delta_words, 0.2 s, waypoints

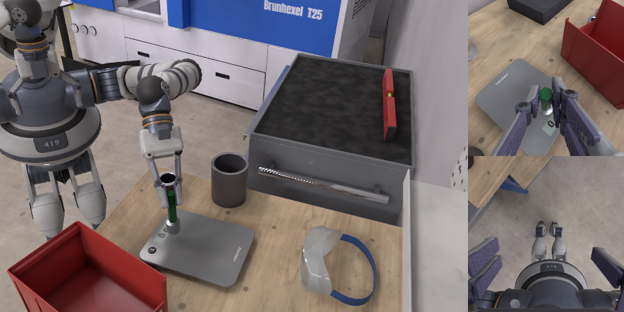R -429 488 854, 0 100 0, -90 0 -43, 120. L -112 559 621, 21 72 -66, -95 -1 -31, 17. Camera 698, 2 58 81, 100 -3 0

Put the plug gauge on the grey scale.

R right 0 tipaway 0 L right 70 down 5 near 15 tipnear 1 ccw 8 tipright 1 close 16
